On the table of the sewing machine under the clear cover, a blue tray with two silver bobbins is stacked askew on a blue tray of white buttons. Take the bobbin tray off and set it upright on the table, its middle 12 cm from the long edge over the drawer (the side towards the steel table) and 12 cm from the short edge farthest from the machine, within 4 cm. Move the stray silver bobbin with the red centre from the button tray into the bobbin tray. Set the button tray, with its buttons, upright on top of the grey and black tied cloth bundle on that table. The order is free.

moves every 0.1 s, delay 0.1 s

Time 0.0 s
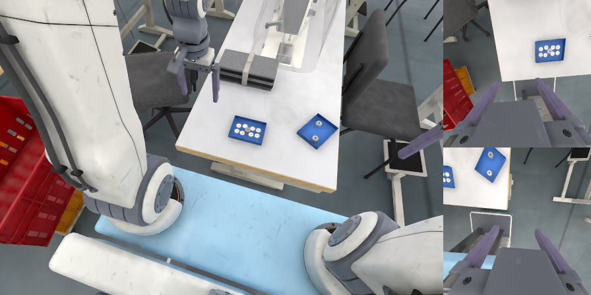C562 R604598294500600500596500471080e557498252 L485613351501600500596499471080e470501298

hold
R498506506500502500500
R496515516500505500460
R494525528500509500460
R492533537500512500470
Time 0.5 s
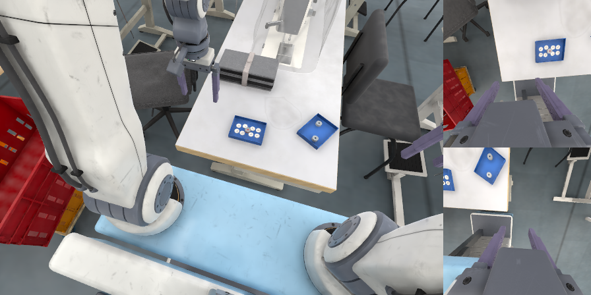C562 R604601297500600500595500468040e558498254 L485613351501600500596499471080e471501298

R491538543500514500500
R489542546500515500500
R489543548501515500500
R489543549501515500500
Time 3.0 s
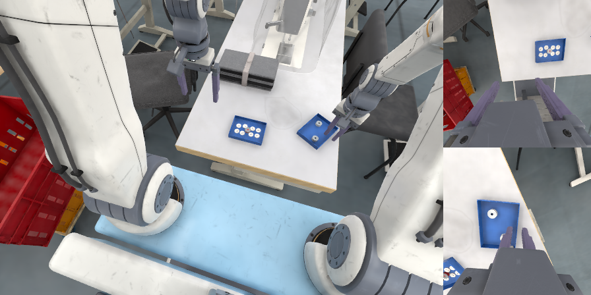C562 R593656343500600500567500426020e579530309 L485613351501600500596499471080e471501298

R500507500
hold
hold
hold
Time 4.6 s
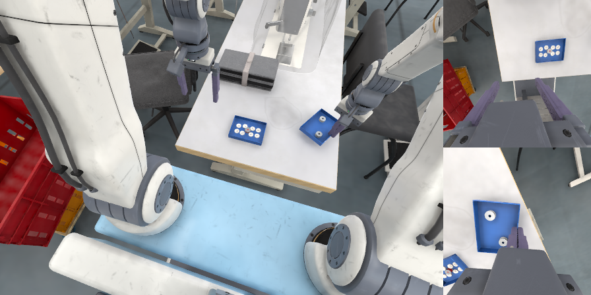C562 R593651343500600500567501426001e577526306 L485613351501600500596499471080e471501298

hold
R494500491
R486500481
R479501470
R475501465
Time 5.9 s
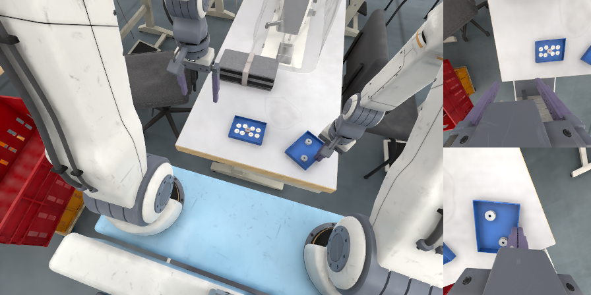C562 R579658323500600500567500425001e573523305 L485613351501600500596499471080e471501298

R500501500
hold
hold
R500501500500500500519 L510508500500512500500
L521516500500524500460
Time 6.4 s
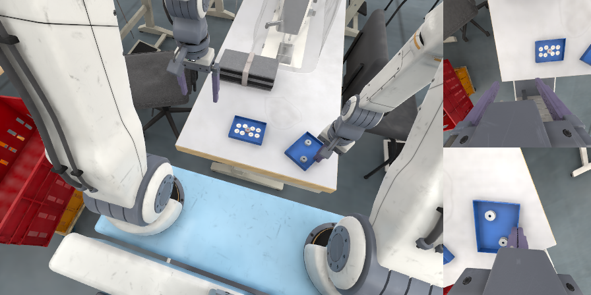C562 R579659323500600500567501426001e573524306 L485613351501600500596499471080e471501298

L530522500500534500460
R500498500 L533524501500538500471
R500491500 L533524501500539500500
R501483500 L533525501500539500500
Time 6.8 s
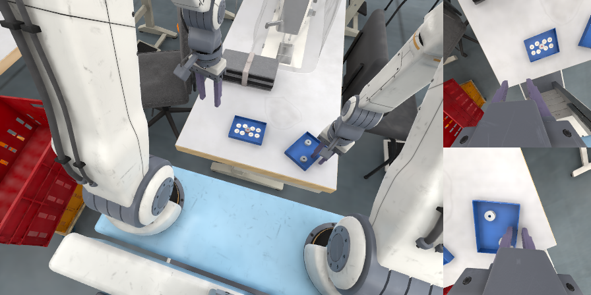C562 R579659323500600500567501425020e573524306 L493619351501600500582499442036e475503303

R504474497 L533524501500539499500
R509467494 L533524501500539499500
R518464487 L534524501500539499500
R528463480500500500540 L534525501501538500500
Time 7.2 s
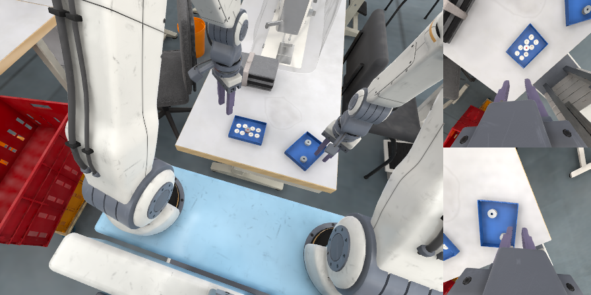C562 R581650322500600501567501426020e572516297 L506628352500600499542499409034e485509312

R536466474500500500540 L534525501500538500500
R540469471499500500540 L533526501500538500500
R541472471499500500524 L531527501500538499500
R539474472 L527527501500535499500
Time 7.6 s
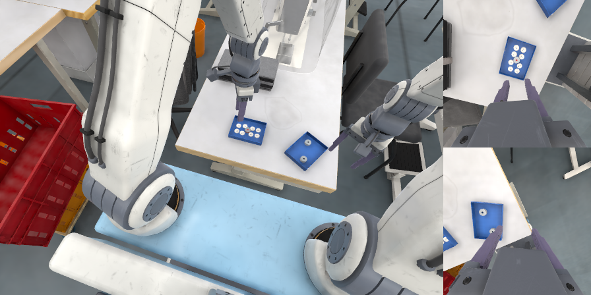C562 R591640315499600501567501425065e575510287 L516636352500600499505499400034e491513316

R534478476 L519524501500525499500
R528482480 L511519500
R518488487 L505512500501505500500
hold
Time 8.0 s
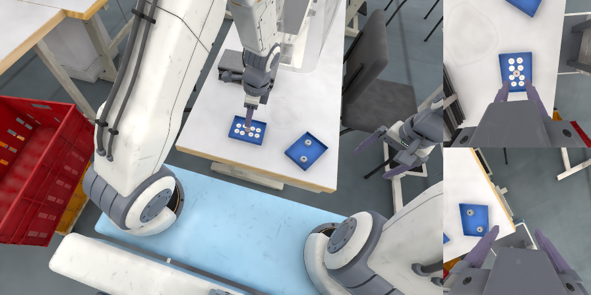C562 R604631306499600500567501426080e577506276 L523645352500600499472499404034e499520321

hold
hold
hold
L500511500
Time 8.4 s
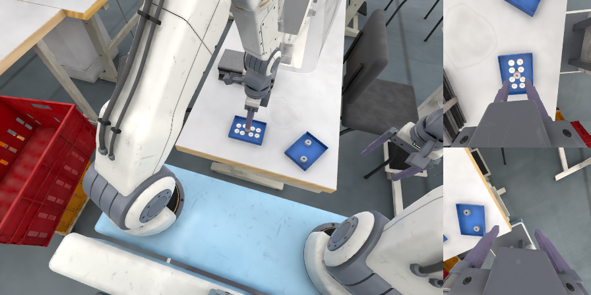C562 R605630305499600500567500426080e577506275 L524646352500600500471500404034e499520321

L500521500500501500500
L499528500
L500526500
L500521500
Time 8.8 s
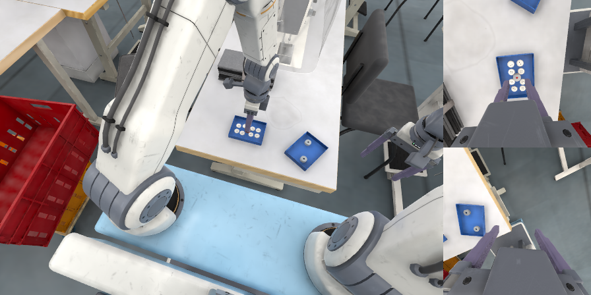C562 R605630305499600500567500426080e577506275 L523652352500600499471499404034e502525324

L500516500
L500511500
L499506500
hold
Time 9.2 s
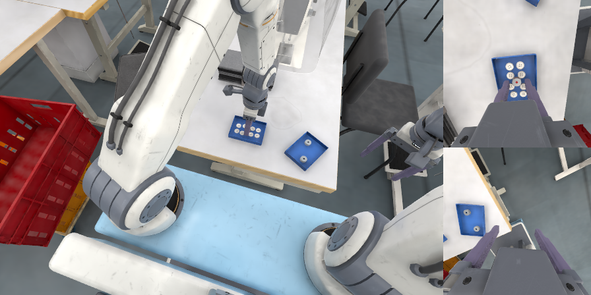C562 R605630305499600500567500426080e577506275 L523658352500600500470499404034e504528327

L500501500
hold
L500500500500500500482
L500500500
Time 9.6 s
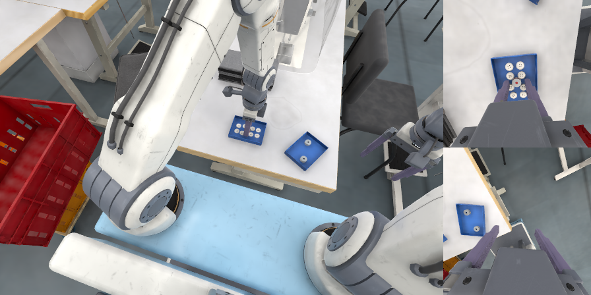C562 R605630305499600500567500426080e577506275 L523658352500600500471500404029e504528327

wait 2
L500499500500500500495
L500493500
L500485500
L500480500
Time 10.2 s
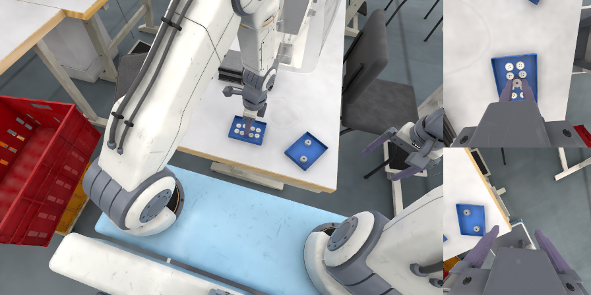C562 R605630305499600500567500426080e577506275 L523657352500600500470500404020e503527326

L500479500
L499485500
hold
hold
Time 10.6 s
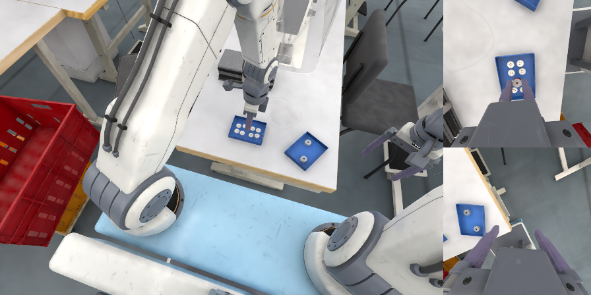C562 R605630305499600500567500426080e577506275 L523651352500600500470500404020e501524323

L500499500
hold
hold
L511499494500504500500
L523499489500508500500
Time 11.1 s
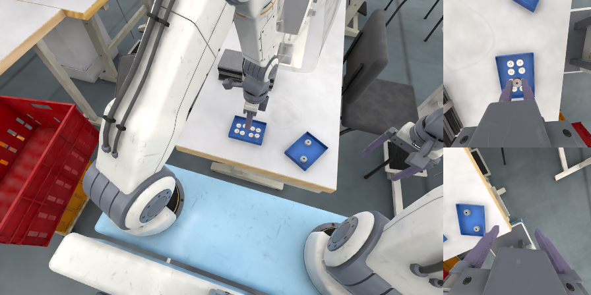C562 R605630305499600500567500426080e577506275 L524650352500600500470500405020e501523323

L536499482500513500500
L544500479500516500500
L551500476499518499500
L557500474499520499500
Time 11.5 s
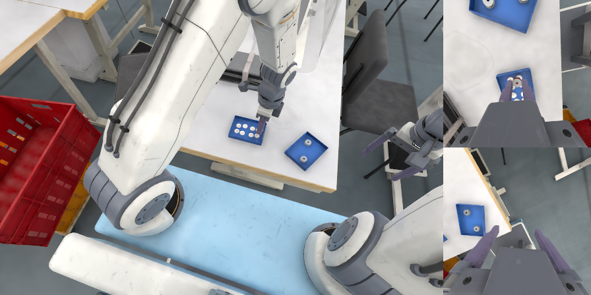C562 R605630305500600500567500426080e577506275 L535650347499600500457500410020e507524319

L559500473499520499500
L559501473500520500500
L554503474500518500500
L547507477500517499500
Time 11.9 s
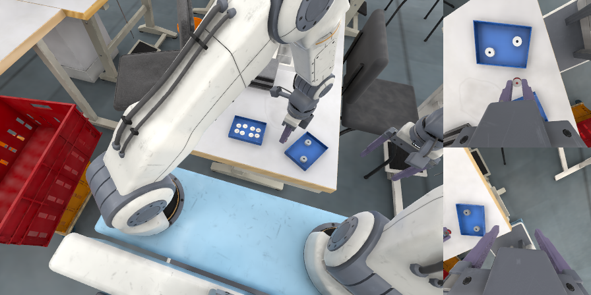C562 R605630305500600500567500426080e577506275 L557651337499600499435499424020e519529312

L535513483500512499500
L523518489500508499500
L512519494
L505515498
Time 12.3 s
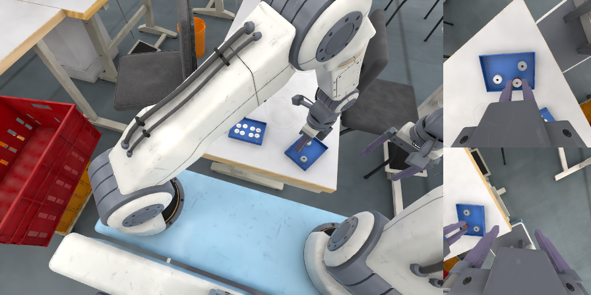C562 R605630305500600500567500425080e577506275 L566656332500600500427499432020e525535309

L501510499
hold
hold
L500500500
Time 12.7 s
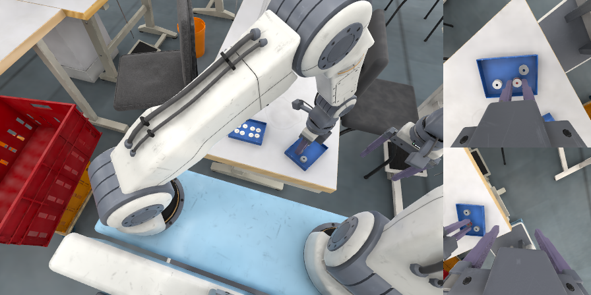C562 R605630305499600500567500425080e577506275 L567658332500600500427500432020e526537310

hold
hold
L500500500500500500515
L500500500500500500509
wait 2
L500495500
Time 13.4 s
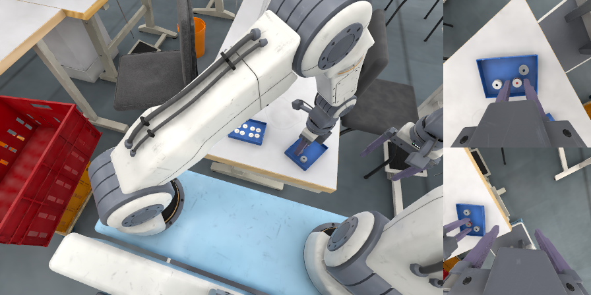C562 R605630305499600500567500426080e577506275 L567658332500600500427500432029e526537310

L500486500
L495476502500498500500
L487468503500495500500
L472469506500491500500
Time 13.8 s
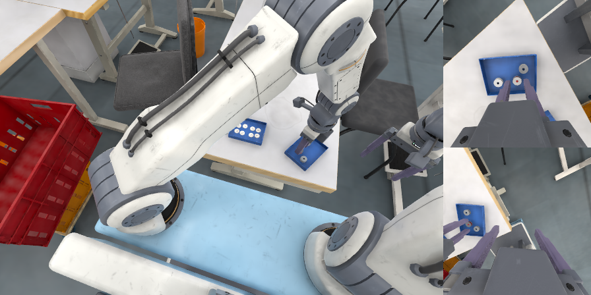C562 R605630305499600500567500426080e577506275 L566653332500600500427500431029e523532309

L457476509500487500500
L445485512500484501491
L439491514499482501500
L437493514500482501500
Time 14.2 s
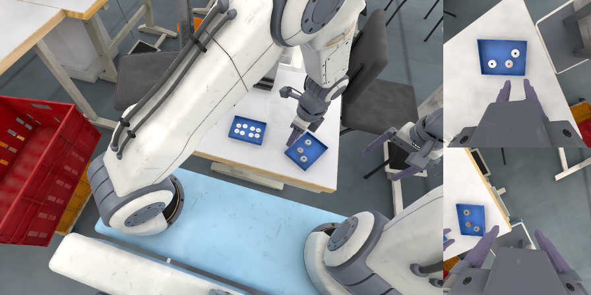C562 R605630305499600500567500426080e577506275 L554646335500600500436500423020e516525309

L437493514500482500500
L438493513500483500500
L439494513500483500500
L445497511500485501500
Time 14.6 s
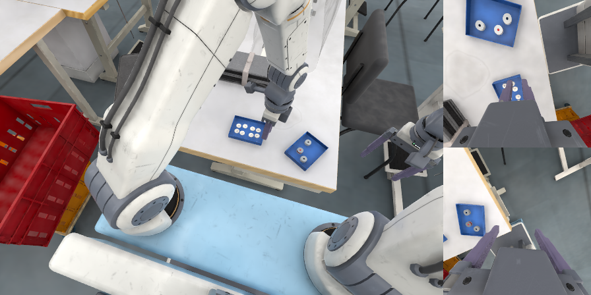C562 R605630305499600500567500425080e577506275 L534644340501600499454500411020e504518313

L453500510500487501500
L466505507500491501500
L479509505
L490509502
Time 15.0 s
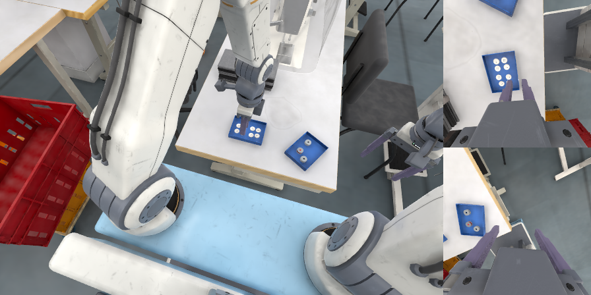C562 R605630305499600500567500426080e577506275 L517643343500600499468499405020e495515316

L496506501
hold
hold
hold
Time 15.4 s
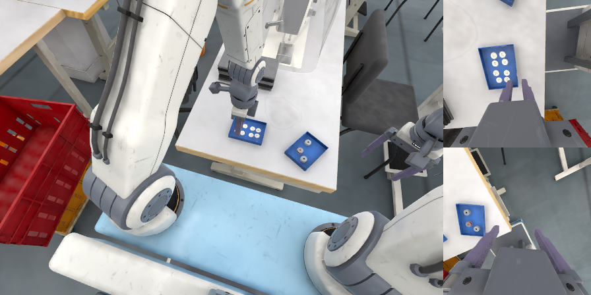C562 R605630305499600500567500426080e577506275 L514646344500600499470499405020e495516318

L501511499500499500500
L501522499
L501529499
L501527499
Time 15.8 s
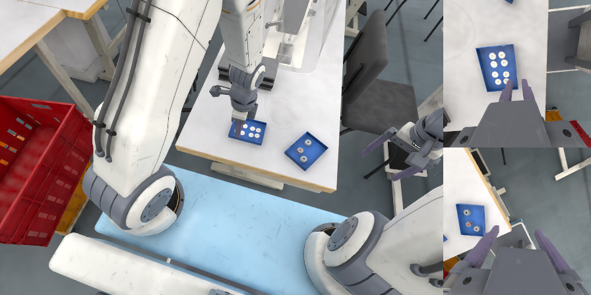C562 R605630305499600500567500426080e577506275 L515650344500600499471499404020e497518319

L500522499
L500517499
L500511500
L500506500
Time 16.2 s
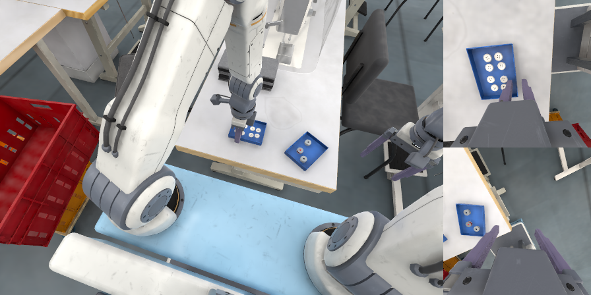C562 R605630305499600500567500425080e577506275 L515658343500600499471499404020e501524325

L500503500
hold
hold
L500500500500500500480
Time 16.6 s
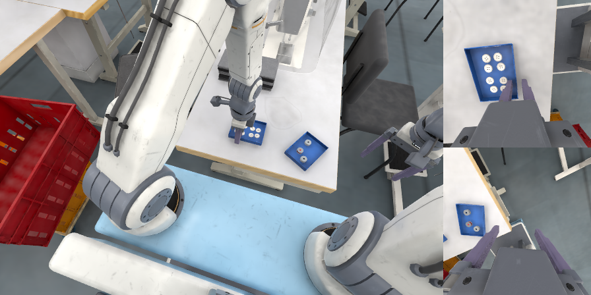C562 R605630305499600500567500425080e577506275 L515658343500600499471499404020e501525325

hold
hold
hold
L500499500
L500493500
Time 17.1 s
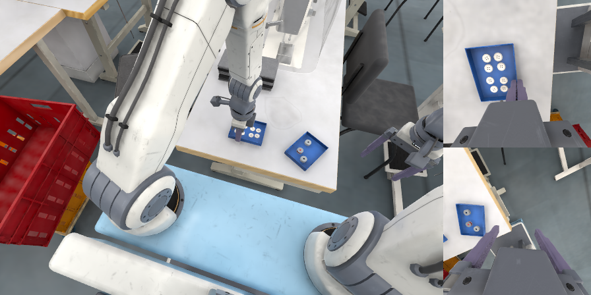C562 R605630305499600500567500426080e577506275 L515658343500600499471499404001e501525325

L500486500
L500480500
L500479500
L500484500
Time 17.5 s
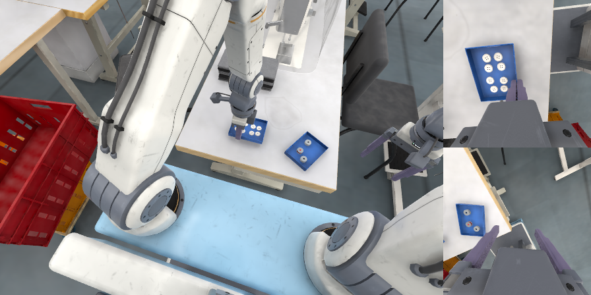C562 R605630305499600500567500426080e577506275 L515653343500600499471499404001e499521322

hold
hold
hold
hold
L501494510500493500500
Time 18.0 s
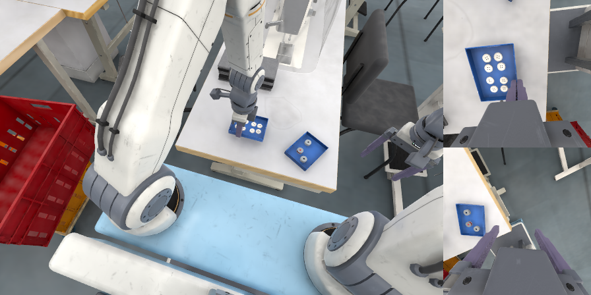C562 R605630305499600500567500426080e577506275 L515651343500600499471499404001e498520321

L502489520500487500500
L503484530500480500500
L503482534500478500500
L503481535500476500500
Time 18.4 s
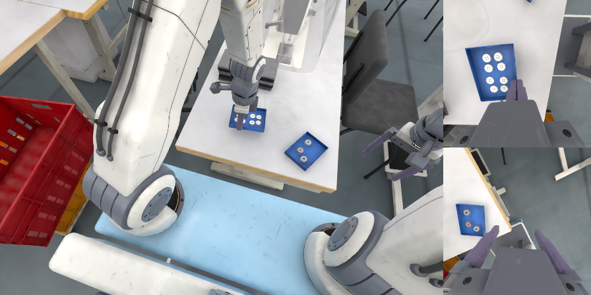C562 R605630305499600500567500426080e577506275 L515647350500600499486499401001e496519321

L503480536501476500500
L504480536501476500500
L504480536500476500500
L503482536500476500500
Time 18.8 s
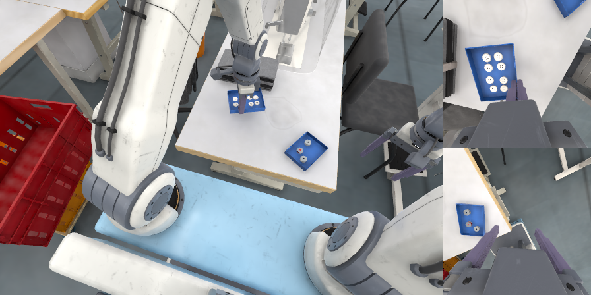C562 R605630305499600500567500426080e577506275 L516641362500600500514500401001e493519323

L504484537500476500500
L504487538500476500500
L504491539500476500500
L503494540501476500500
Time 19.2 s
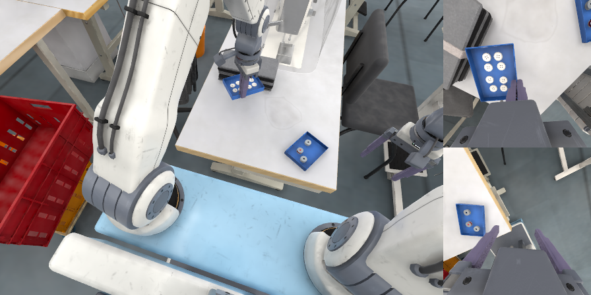C562 R605630305499600500567500426080e577506275 L518636375500600499541499409001e492521327

L503496541501476500500
L504497541501476500500
L504498542500476500500
L504498541500476500500
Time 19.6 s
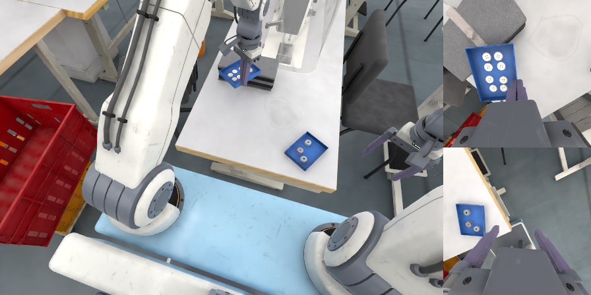C562 R605630305500600500567500426080e577506275 L519634388500600500565499424001e493528333

L504498541500476500500
L504497541501476500500
L504498541501476500500
L504500540501476500500
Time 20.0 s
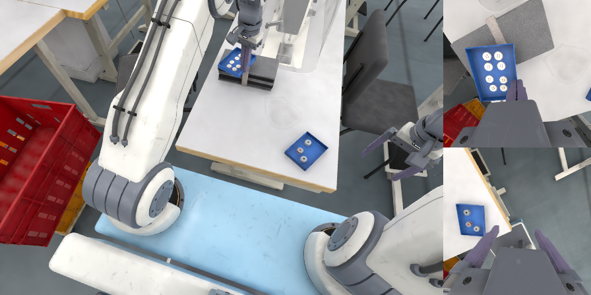C562 R605630305500600500567500426080e577506275 L520634402500600499583499445001e493537340

L504503538501477500500
L502509531501482500500
L501514523500488500500
L501516513
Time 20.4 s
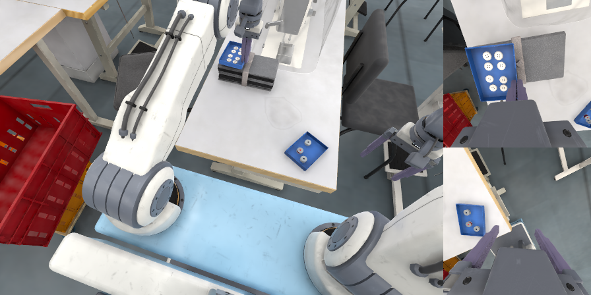C562 R605630305500600500567500426080e577506275 L521635414500600500594500467001e494551347

L501514506500497499500
L501509502
hold
L500501500501500500500
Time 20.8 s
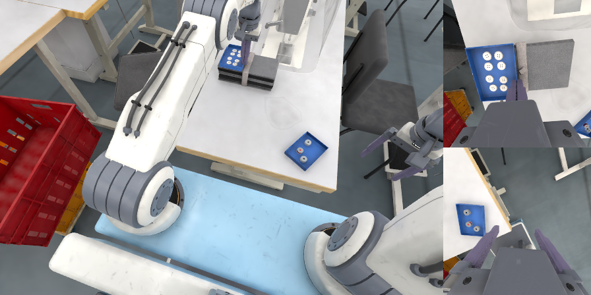C562 R605630305499600500567500426080e577506275 L521640416501600500596499471001e495559350

L500500500
hold
hold
L500500500500500500519
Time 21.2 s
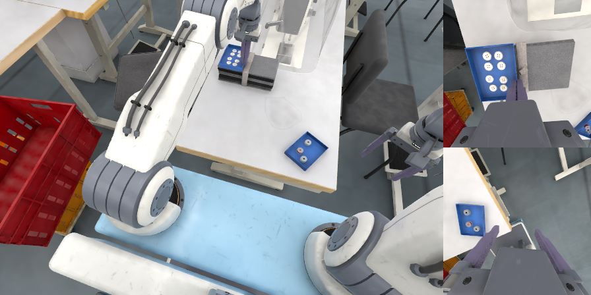C562 R605630305499600500567500426080e577506275 L521640416501600500596499471001e495558350

hold
L500500500
hold
L500495500
L500487500
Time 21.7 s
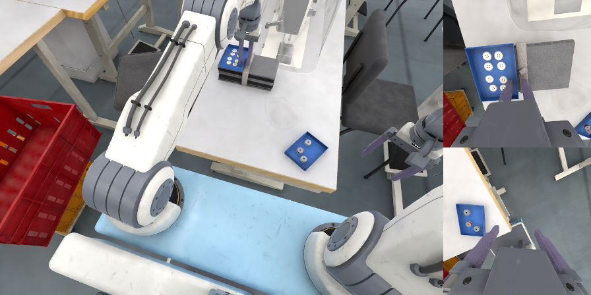C562 R605630305499600500567500426080e577506275 L521640416501600500596499471020e495559350

L499475498
L498465495
L494462485
L488465472
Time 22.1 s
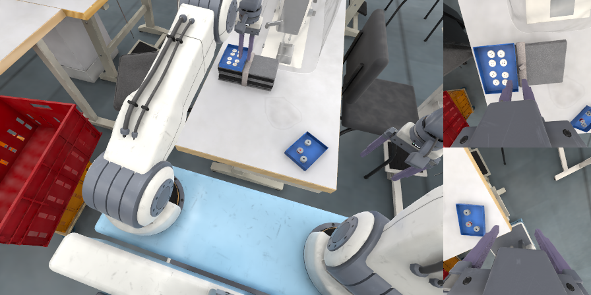C562 R605630305499600500567500426080e577506275 L521631416501600500596499471020e494554349

L483471459500500500540
L480477451500500500540
L480482450499500500540
L481486454499500500520
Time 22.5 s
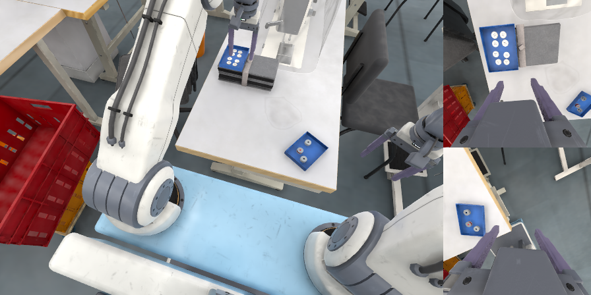C562 R605630305499600500567500425080e577506275 L515622403501600501596499471073e490535340

L485490463
L491494478
L496497490
hold
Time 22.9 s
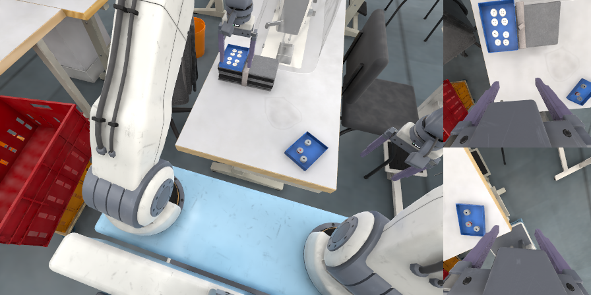C562 R605630305499600500567500426080e577506275 L511618392501600501596499471080e486522330

hold
hold
hold
hold
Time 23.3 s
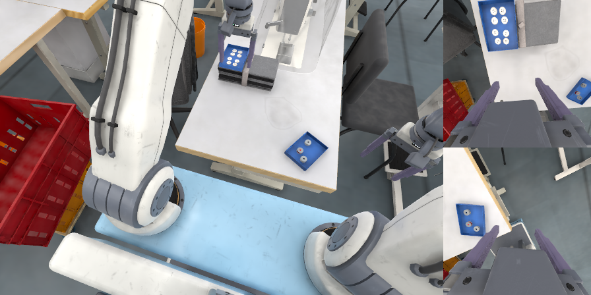C562 R605630305499600500567500426080e577506275 L511618391501600500596499471080e486522330

hold
hold
hold
hold
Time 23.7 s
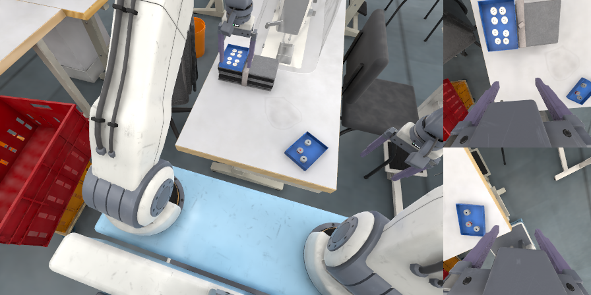C562 R605630305499600500567500426080e577506275 L511618391501600500596499471080e486522330

done
